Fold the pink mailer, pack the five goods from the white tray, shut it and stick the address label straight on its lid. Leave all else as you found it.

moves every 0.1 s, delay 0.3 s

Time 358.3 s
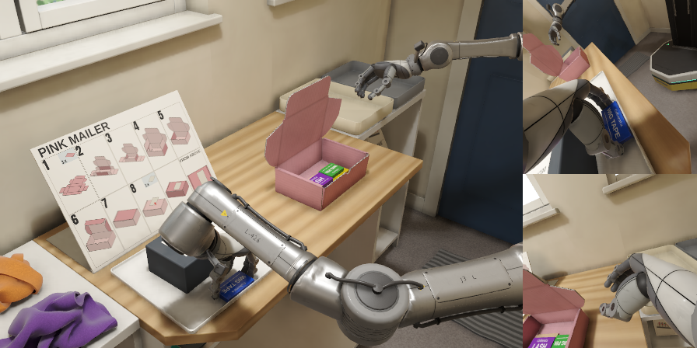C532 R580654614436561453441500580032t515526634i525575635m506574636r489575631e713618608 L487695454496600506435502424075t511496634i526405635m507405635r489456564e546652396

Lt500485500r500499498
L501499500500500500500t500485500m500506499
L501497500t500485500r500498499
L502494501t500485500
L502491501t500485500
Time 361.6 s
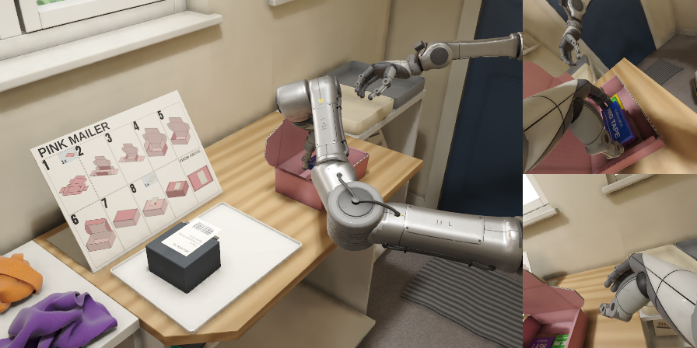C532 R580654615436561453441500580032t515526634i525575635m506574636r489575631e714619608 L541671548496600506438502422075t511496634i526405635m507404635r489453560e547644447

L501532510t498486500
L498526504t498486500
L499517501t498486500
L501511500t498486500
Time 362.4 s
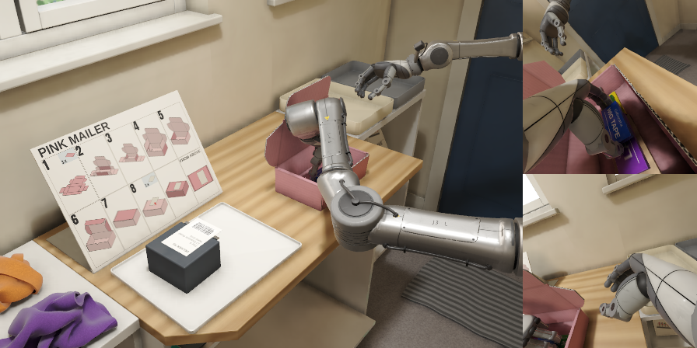C532 R580654615436561453441500580032t515526634i525575635m506574636r489575631e714618608 L545690559496600506438502422075t511496634i526405635m507404635r489453560e550654455

Lt498486500
Lt498486500
Rt500498501i500504501m500502500 Lt498486500
Rt498488502i501515503m500510501r499490495 Lt498486500
Rt496475501i501527501m501522501r499472477 Lt498486500
Rt495470498i500528498m501531500r500471459 Lt498486500
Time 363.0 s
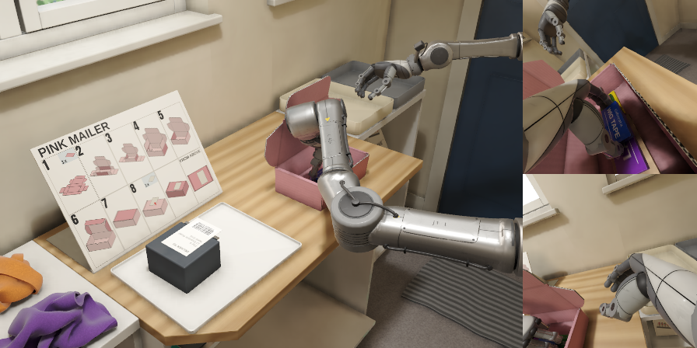C532 R580654615436561453441500580033t514526635i525576636m506575636r489575631e713618608 L545690559495600506438502422075t511496634i526405635m507404635r489453560e550654455

Rt496476497m500527499r500484454 Lt498486500
Ri500511498m500515498 Lt498486500
Rr501501486 Lt498486500
Rr501500493 Lt498486500
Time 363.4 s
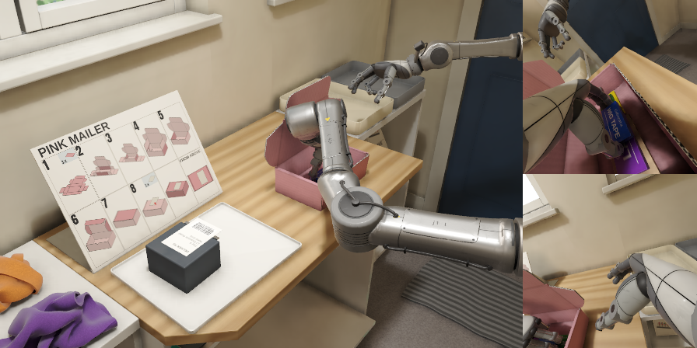C532 R580654615436561453441500580097t509494634i525607636m507607636r488543588e713618608 L545690559495600506438502422075t511496634i526405635m507404635r489453560e550654455

Rt500503501i500497501m500499500 L500500498500500500500t498488500i500506500
Rt501507501i500493501m500495500 L501500499t499495500i500502500m500502500e501497503
R501498499t501509500i500491500m500492500 L501499500t500501500i500499500m500499500
Rt502510500i500490500m500490500
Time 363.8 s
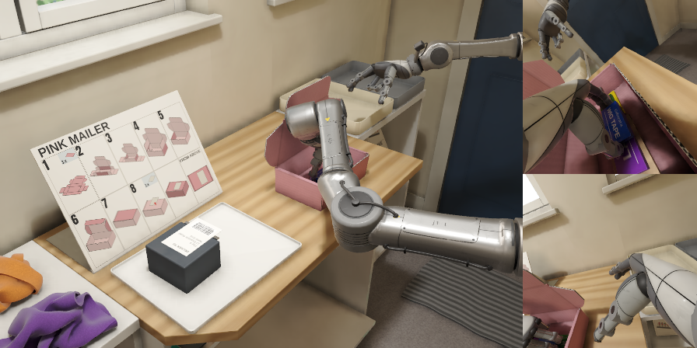C532 R580654615436561453441500580104t509490633i526612635m507612635r490544572e713618608 L545690559495600506438502422075t511496634i526405635m507404635r489453560e550654455

Rt502509500i500491500m500490501 L501498499i500499500m500499500
Rt502510500i500490500m500490500 L501492498t500501500i500499500m500499500
Rt502510500i500490500m500489500 L502484497t500502500i500498500m500498500
Rt502511500i500490500m500489500 L504475497t499505500i500493500m500494500r500501502
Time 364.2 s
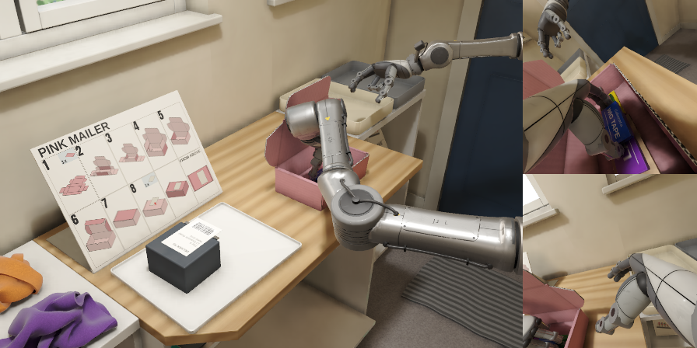C532 R580653615436561453441500580081t511503634i525599636m507601635r490544571e714618608 L545690559495600506438502422079t511498634i526403635m507403635r489453560e550653455

Rt502511500i500490500m500489500 L506468496501499500500t499503500r500503506
Rt502510500i500490500m500490500 L506462495501496499500r500503507
Rt500502500i500495500m500495500 L506458493501493499500i499499500r500502507
Rt500502500i500497500m500496500 L505462493502489498500r500501505e496482488
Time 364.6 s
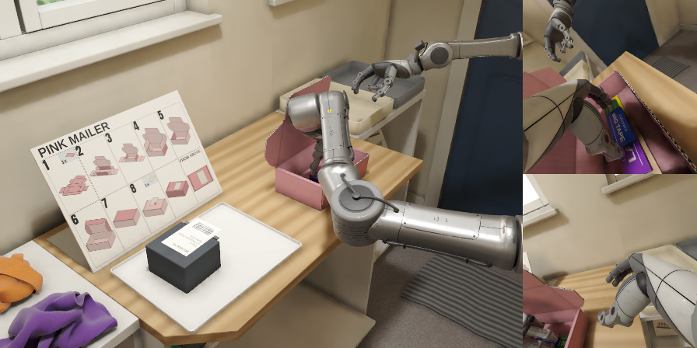C532 R580653615436561453441500580053t513516634i525585636m507586636r490544571e714618608 L547681558495600507438502421089t510502634i526397635m507398636r489455563e550649454

Rt499500500i500498500m500499500 L504470493503485498500
Rt500509499i500494499m500495499r500500498 L503477493504484497500r500500502
Rt500501500i500499500m500499500r500499500 L503482493504483497500
Rt500500501r500500501 L502482494504483497500
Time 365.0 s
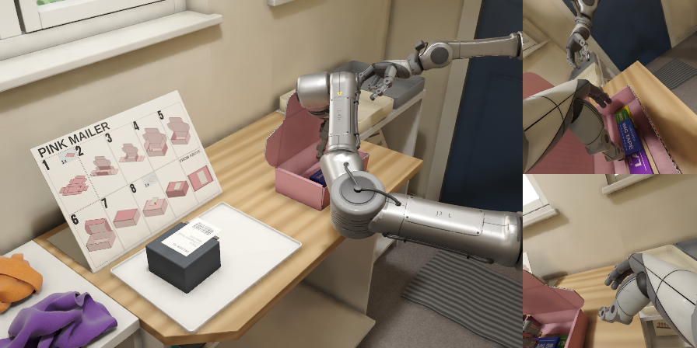C532 R580653615436561453441500580043t514521634i525579636m507580635r490544571e714617608 L549665556496600509452506412090t510502634i525396635m507397636r489457570e547641448

Rt500498500i500503500 L503482494504483497500
R500499495 L503482494504483497500
R498501491501499500500 L502481494504483498500
R496504487502498500500 L502481494504483498500e499490491
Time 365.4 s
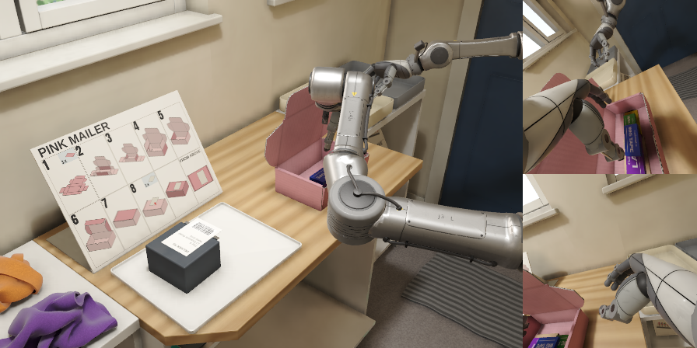C532 R580654615436561453441500580039t514523634i525578635m507579635r490544572e714618608 L550657554498599514479513403090t510502634i525396635m507397636r489457571e545639441

R495506483502498500500 L503481493504483498500
R493507480502497500500 L503481494504483498500
R492506477502497501500 L502480495504483499500
R492510476502497500500 L500480497505484500500
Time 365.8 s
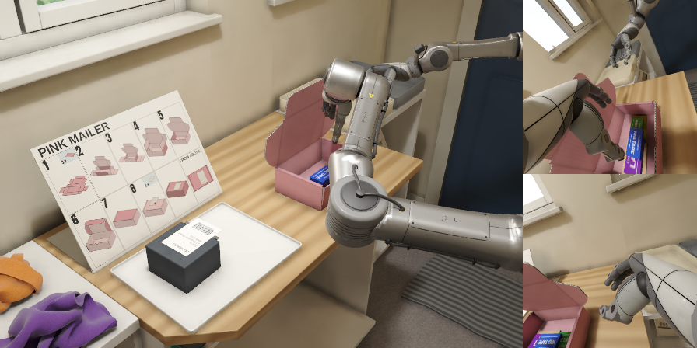C532 R578656610437562453439498579039t514523634i525579635m507579635r490544572e712618608 L551650552496598518502518402090t510502634i525396635m507397636r489457571e545636435

R492509477503497500500 L499478499505484501500
R492508477503496500500e485493499 L498478500505483502500
R493509477502496500500 L498478501506483503500
R493509477502497500500 L498478501506484503500
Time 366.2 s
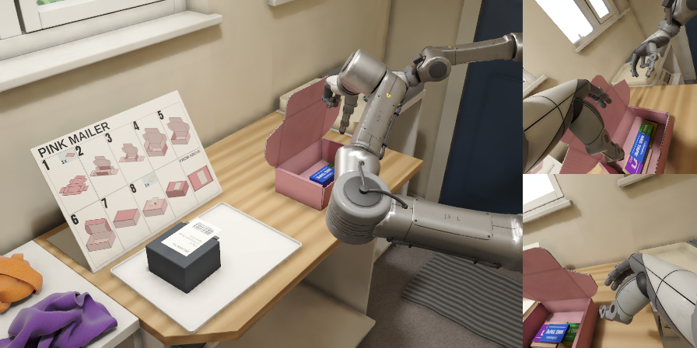C532 R575660601439563452435495576040t514523634i525579635m507579635r490544572e708616608 L551641552492597524526525407090t510502634i525396635m507397636r489457571e545632435

R493509477502497500500 L497478501506484503500
R492509478503497500500 L496477503506484503500
R492512478502498500500 L495478505505484503500
R491514479502498500500 L489480510504483503500
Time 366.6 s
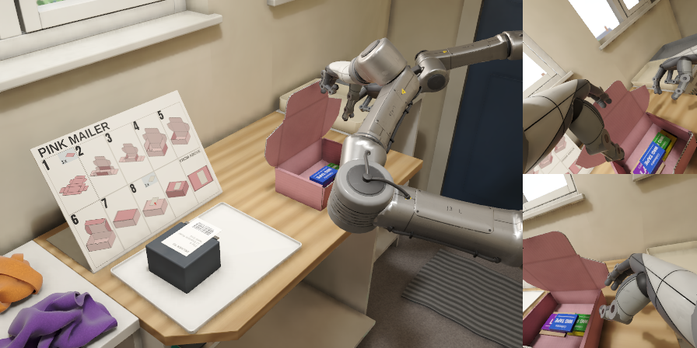C532 R572664592441564451431493572040t514523634i525579635m507579635r490544572e702613607 L549632553482594529547534419090t510502634i525396635m507397636r489457571e546628438

R491516482 L482482516504484503500
R492516486 L478487519503486503500
R494513489 L478492519502490502500e509493522
R496509492 L482495514501493502500
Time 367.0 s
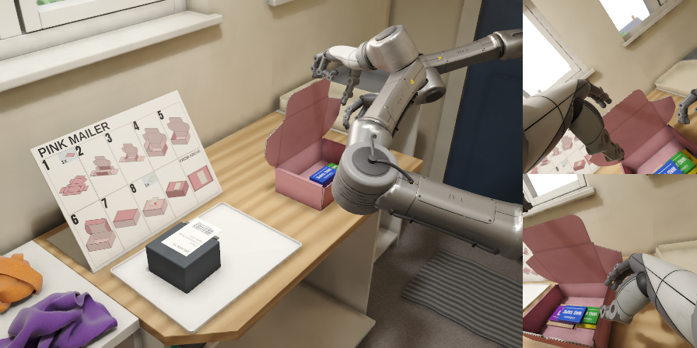C532 R568670583443565451429491570040t514523634i525579635m507579635r490544572e695613607 L543623557471591529564541435090t510502634i525396635m507397636r489457571e549623447

R497507493 L487497509501495501500
R499504495 L493499504
L498500501
L500499499500500501500
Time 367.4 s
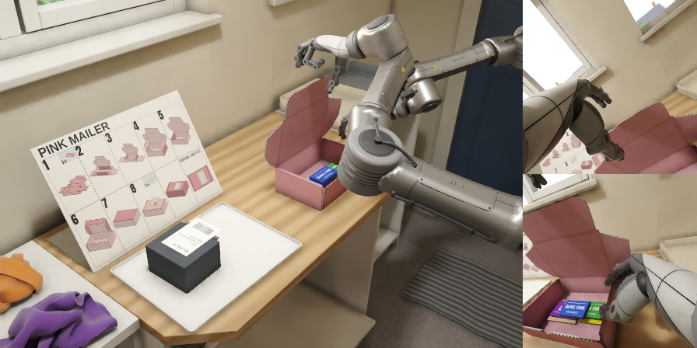C532 R566676580443566451429491570040t514523634i525579635m507579635r490544572e692617608 L535620565466590527571543444090t510502634i525396635m507397636r489457571e553620455

hold
hold
hold
L500500498
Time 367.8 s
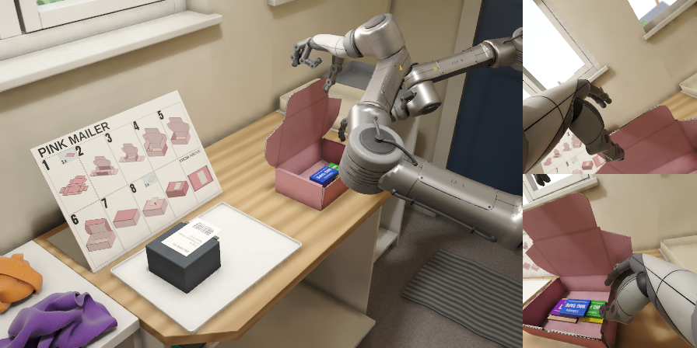C532 R566676580443566451429491570040t514523634i525579635m507579635r490544572e692618608 L534620565466590527571544444090t510502634i525396635m507397636r489457571e553620455

hold
hold
R500500498500497500500 L500500499t500498500i500502500m499501500
R499500498500495500500 L499502499t501495500i500505500m499504500
R499500497500494500500 L499505499t501492500i500508500m500508500
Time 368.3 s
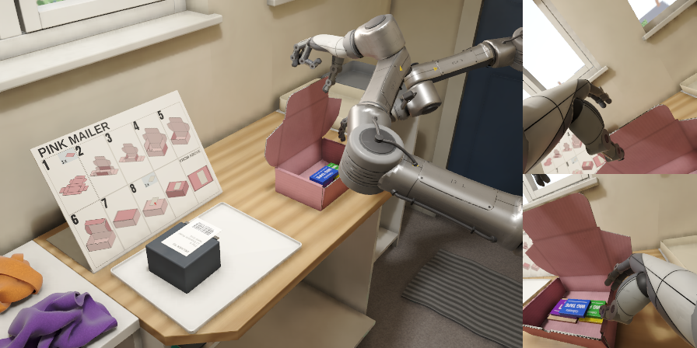C532 R566676580443566451429491570040t514523634i525579635m507579635r490544572e692618608 L534621565466590527571544444090t510502634i525396635m507397636r489457571e553620455

R499500498500495500500e492491496 L499506499t502490500i500510500m500510500
R498499498500495500500e499512503 L498507499t502490500i500510500m500510500
R499500499500495500500 L498508499t502489500i500510500m500510500
R500501500500495501500 L498509499t502489500i500510500m500510499
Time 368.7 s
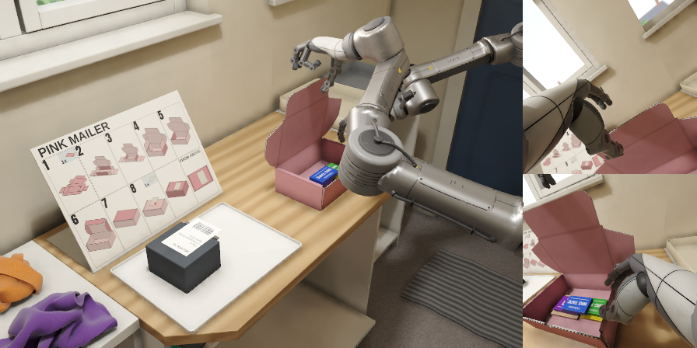C532 R565676580447566447424491564040t514523634i525579635m507579635r490544572e690613606 L534623565466590527571544444073t511494634i525405635m507405636r489457571e553622455

R501501498500495501500 L498509499t502490500i500511500m500511499
L498509499t501491500i500511500m500511500
Rt500500501 L498509498t501491500i500511500m500511500
L498508498t501492500i500505500m500504500
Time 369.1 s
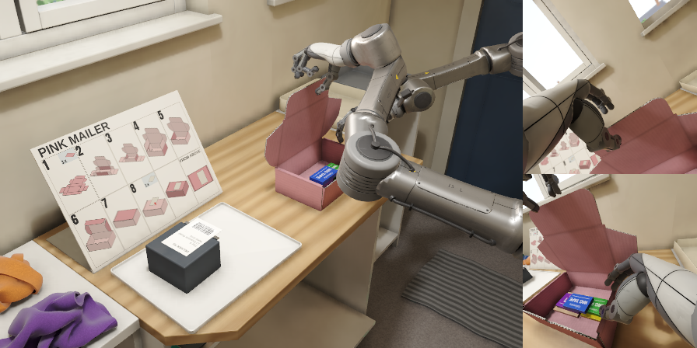C532 R565676580451566443419491559039t514523634i525579635m507579635r490544572e693625609 L533627566466590527571544444045t514480634i525419635m507418635r489457571e552625455

L499507498t500497500i500505500m500504500
Rt500499500 L500505499t500498500m500503500
Rt500498500 L499503499t500498500
Lt500498500m500501500
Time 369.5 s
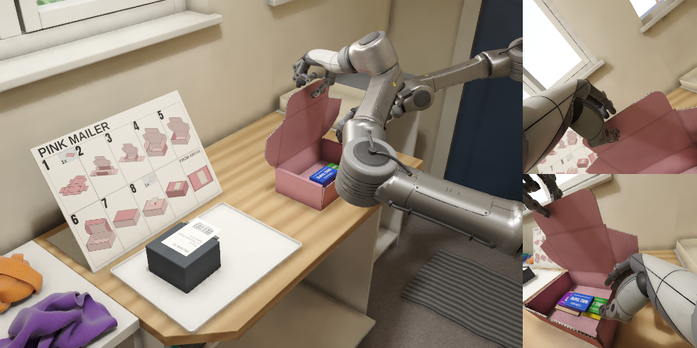C532 R565676580451566443419491558039t514524634i525579635m507579635r490544572e693626610 L532631565466590527571544444027t515471634i525428635m507427635r489457571e551627454

Lt500494499i500504499m500503499r500499498
Rt500497500 Lt500499500i501500500m500500501r499500500
Lt500499500i500501500m500501500r500500501
Lt500502501i500498501m500499501
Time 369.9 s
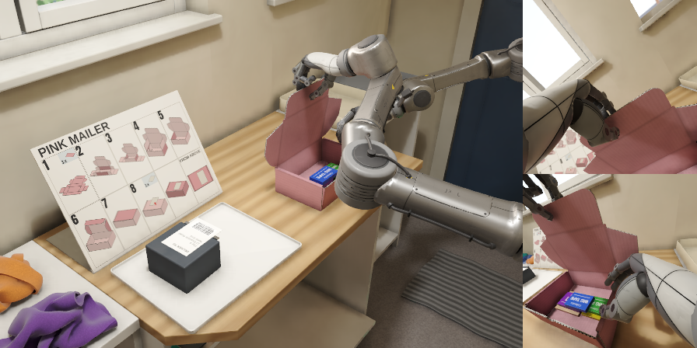C532 R565676580451566443419491558039t514524634i525579635m507579635r490544572e693626610 L532632566466590527571544444021t516468634i525432635m507431635r489456571e551628454

Lm500499500
hold
R500500498t499497501
R500501499
hold
R500502498
hold
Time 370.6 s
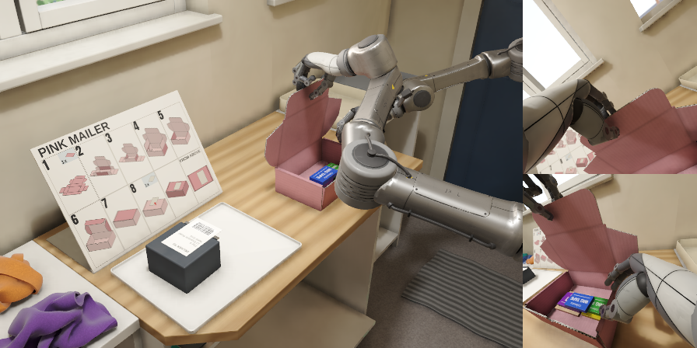C532 R565676580451566442419491558039t514523634i525579635m507579635r490544572e693627610 L532632565466590527571544444022t515469634i526431636m507430635r489456572e551628454

R500503498t499496500
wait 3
R500502498
hold
hold
L499500498t501496500i500505500m500504500
Lt501495500i500506500m500505500
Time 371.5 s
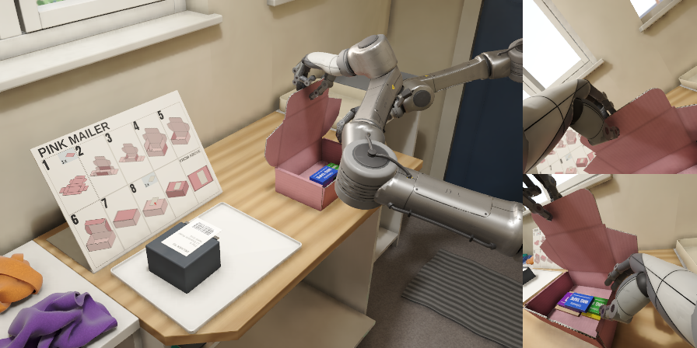C532 R565676580451566442419491558039t514523634i525579635m507579635r490544572e693627610 L532632565466590527571544444022t515469634i526431636m507430635r489456572e551628454

L499499499t501495500i500507499m500505500
Lt501495500i500507499m500505500
L500499499t501496500i500506500m500505500
Rt499496501 L500500498t501496500i500505500m500505500
L502500496502500503500t501496500i500504500m500505500
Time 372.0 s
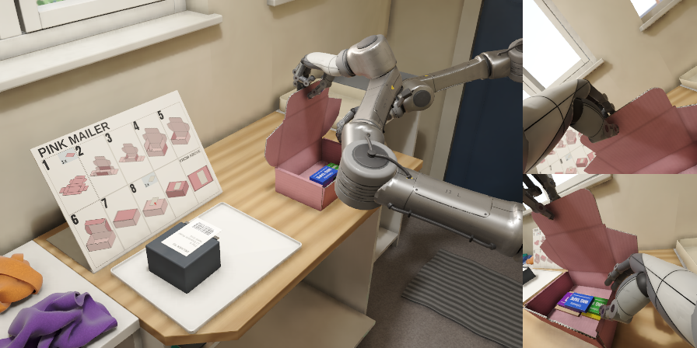C532 R565676580451566442419491558039t514523634i525579635m507579635r490544572e693627610 L531632566466590527571544444009t516463634i526439635m507436635r489456572e551628454

L504501495505500505500t500498500i500501500m500505500e497505495
Rt499495500 L505502495507500507500t501493497i499505498m500503498r500500499
L505503495507500509500t502477490i497512494m499509494r500500497
L505504495508500510500t504465482i495518491m499515490
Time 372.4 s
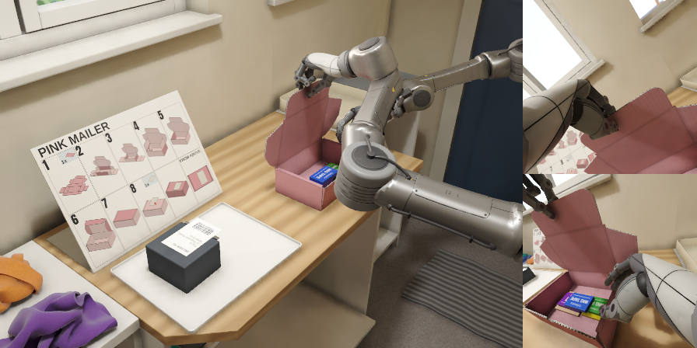C532 R565676580451566442419491558039t514523634i525579635m507579635r490544572e693627610 L532632565462588530569548446001t517460635i526442636m507442636r489456572e550629452

L505504495509500511500t505463480i494519490m499516490r500500497
L504505495509500511500t504464481m501516490r500500497
L504507496509500511500t504465481i494519491r500500497
L504508497509500511500t504465481r500500497e498517496
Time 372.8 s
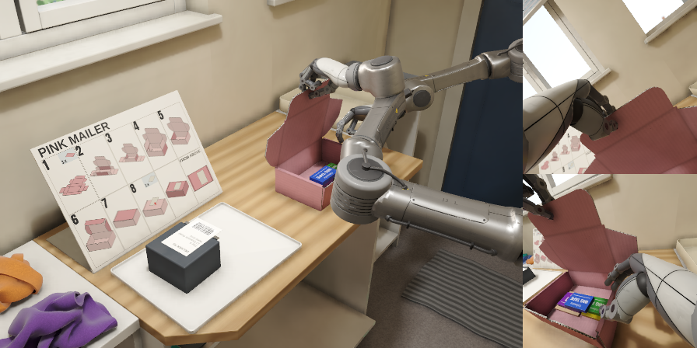C532 R565676580451566442419491558039t514523634i525579635m507579635r490544572e693627610 L534633564450577539561564452000t517457633i526444635m502443634r489456568e548635449

L504509497509500511500t504466482i493520490r500499497
R500503499 L503510498508500510500t503467483i493521490r500499497
L502510499507500509500t503467483r500499497
L500509500504500505500t503467483i494522489
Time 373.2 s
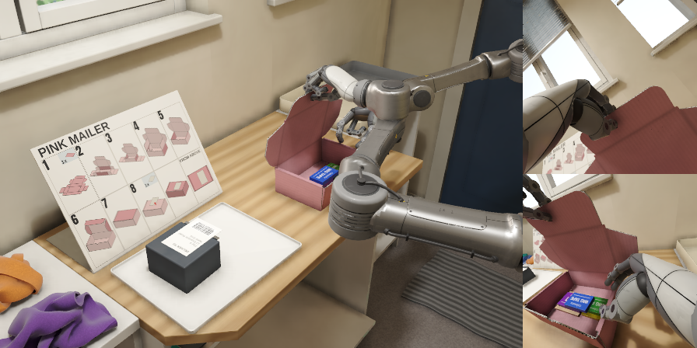C532 R565676580451566442419491558039t514523634i525579635m507579635r490544572e693627610 L535634562438562549549579462000t518456633i527443635m507442635r489456564e547642446

Lt503467483r500499498
Rt499494501 Lt503468483
L498505502500500500500t503468483m498518489r500499499
Lt503468483
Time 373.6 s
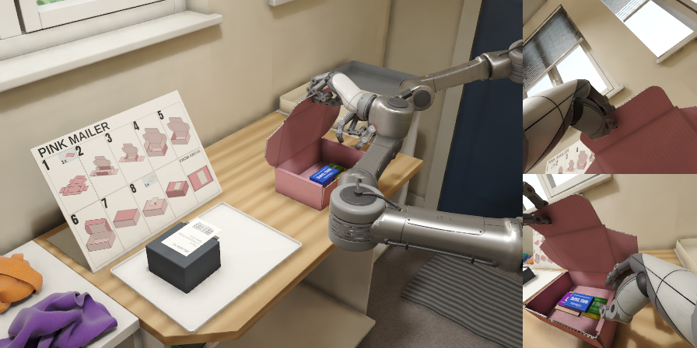C532 R565676580451566442419491558039t514523634i525579635m507579635r490544572e693628610 L536635561433553552542585468000t518455633i527442635m507442635r489454561e547646446

Lt503468483
L498508501502500503500t503468483
L499512501504500505500t503468483
Rt499494501 L499515500505500506500t503468484
L499516500505500506500t503469484i493522489
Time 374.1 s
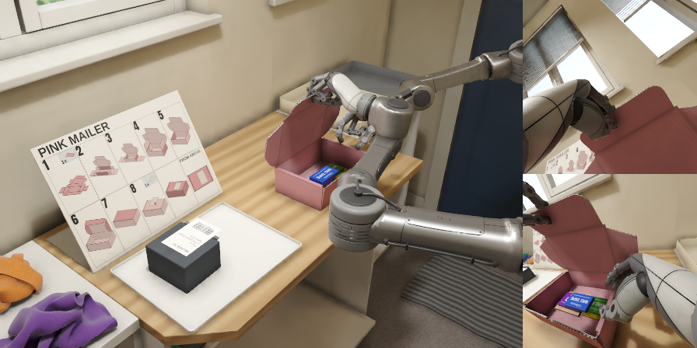C532 R565676580451566442419491558039t514523634i525579635m507579635r490544572e693628610 L536635561432551553541586469000t518455633i527442635m508442635r489454560e547647446

L499515501505500507500t503469484m497518490
L499515501505500507500t503468483
L499514500505500506500t503468483m497517491
Rt499494501 L499513501505500506500t503468483m497516491e501511500
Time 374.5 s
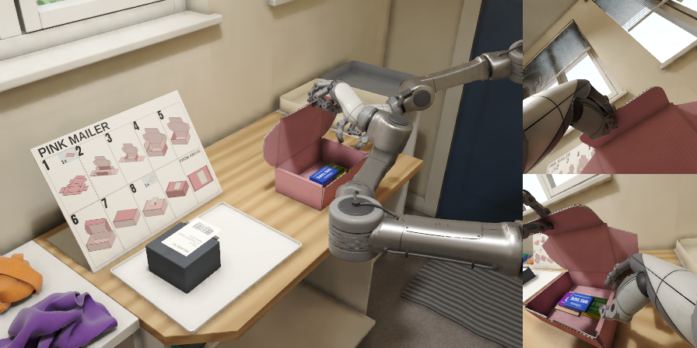C532 R565676580451566442419491558040t514523634i525579635m507579635r490544572e693628610 L536639561427538557530593477000t518456633i527443635m508443634r489454560e547654445

R500503498 L499513501505500506500t503467483
L498513501504500506500t503467482
Rt499493500 L497512502504500506500t503467482
L497511502504500505500t503466482
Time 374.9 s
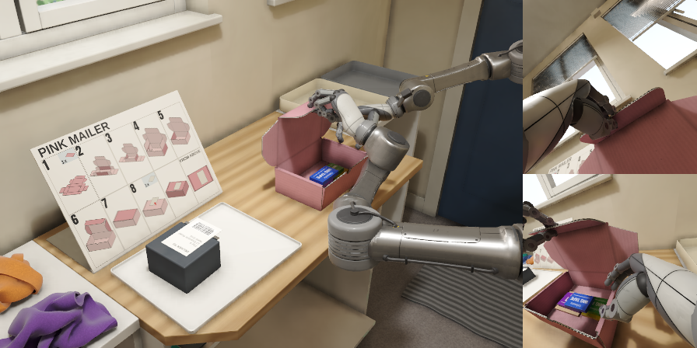C532 R565676580451566442419491558039t514523635i525579635m507579635r490544572e693628610 L536643561424526560521597485000t517456633i527444635m507443634r489454560e547659445

L497509502503500504500t503466482
L498507501501500503500t503466482m499515492
L498506501500500501500t503466482
Lt503466482
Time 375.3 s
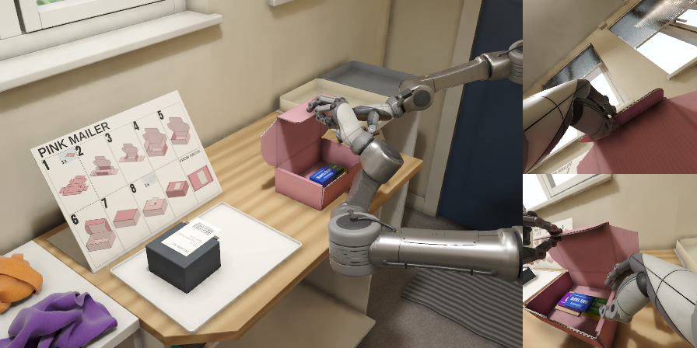C532 R565676580451566442419491558040t514523634i525579635m507579635r490544572e693628610 L536646562423517561514599491000t517457633i527444635m507443634r489454560e548662445

R500502498 Lt503465481
Lt503465481m502515491
R500503498 Lt502473487i495516492m502513493
L500501500500500500500t500490497i498506498m500504498
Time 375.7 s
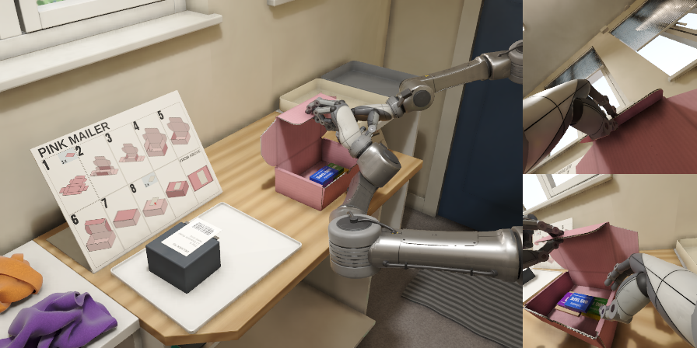C532 R565676580451566442419491558040t514523634i525579635m507579635r490544572e693628610 L536646562423515562512599491000t517457634i527444635m503444634r489454560e548663445

Rt499494501 L501499500t500499500i498499500m498499500
L500498500t500499500
L499495500i499499500m500498500
L499493500499500498500t500500499i500499500m500499500
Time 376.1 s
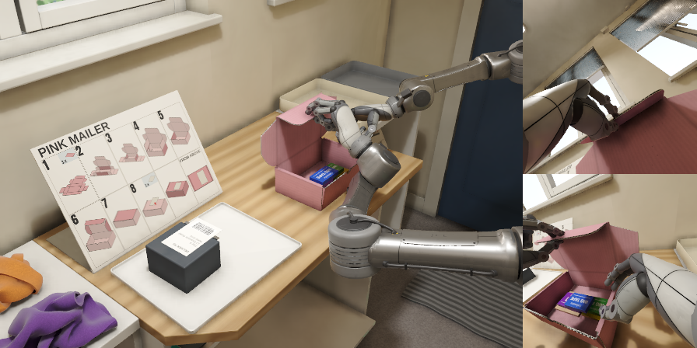C532 R565676580451566442419491558040t514523634i525579635m507579635r490544572e693628610 L536646562423514562512599492000t517460634i528444635m503444634r489454560e548663445

L499491499498500497500t500502499i500497499m500497500e499491500
L500490499497500497500t499506500i500491500m500492501r500501503
L501489498497499497500t498509500i500487499m502487501r500502506
L504489495497499496500t498511500i499487500m502487501r500503507
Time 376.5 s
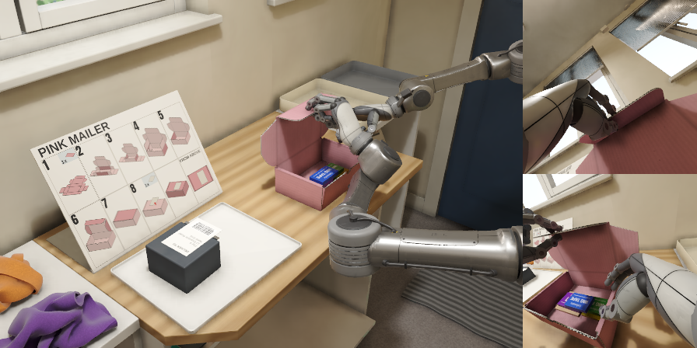C532 R565676580451566442419491558040t514523634i525579635m507579635r490544572e693628610 L536643562423517562514599490003t517460634i527441635m502440634r489454560e548661445

L508489491497500496500t498511500i499489500m503488500r500501506
L515491481497500496500t498511500i499491501m502489500r500500505
L520493470497500496500m502494500r500500503e495496484
L518496464498501493500
